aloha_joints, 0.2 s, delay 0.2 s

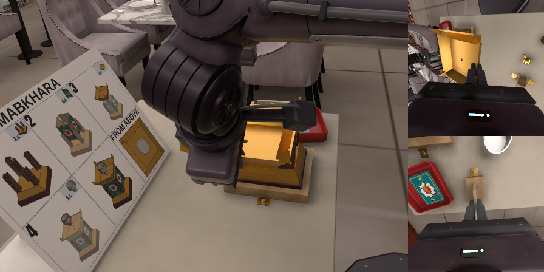R joints 118 20 -128 84 -65 28 -121, 557 -135 856, 0 0 -100, 100 4 0, 5. L joints -4 114 7 99 -72 60 115, 417 357 997, 2 -62 -79, -2 78 -62, 2. Torso joints 604. Camera 297 763 1296, 31 -79 -53, -94 -32 -8
[-0.062, 1.983, 0.123, 1.734, -1.257, 1.047, 2.015, 0.02, 2.055, 0.345, -2.227, 1.459, -1.139, 0.497, -2.104, 0.05, 0.604]

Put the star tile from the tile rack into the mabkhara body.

[-0.059, 1.980, 0.122, 1.733, -1.258, 1.051, 2.013, 0.00, 2.076, 0.346, -2.221, 1.461, -1.156, 0.514, -2.110, 0.00, 0.604]
